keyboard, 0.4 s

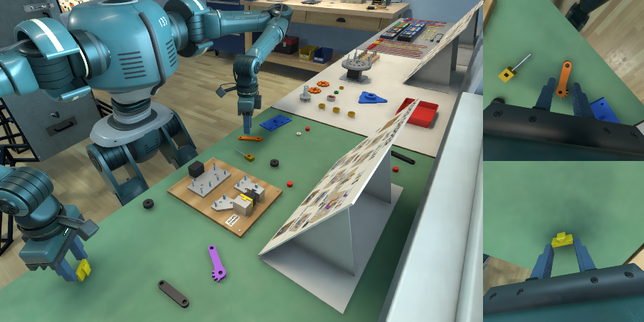R -351 501 313, 0 100 0, 2 0 -100, 36. L 10 481 813, 0 100 0, 15 0 99, 30. Base. Camera 1352, -1 61 79, 100 2 0

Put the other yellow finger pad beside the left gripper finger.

R> r8 x15
